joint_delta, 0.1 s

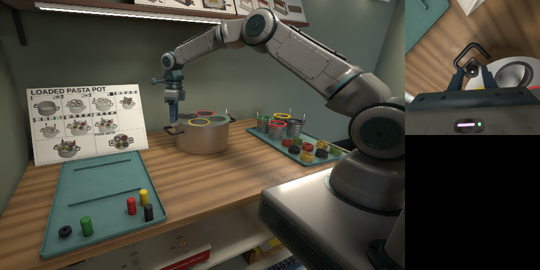R joints -14 55 19 59 -16 68 -26, 676 255 1035, 0 0 -100, 84 -55 0, 38. Torso joints 615. Base. Camera -141 531 1308, 83 -42 -38, -44 -90 2

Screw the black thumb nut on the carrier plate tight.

R525508555503451506240500 B500500500
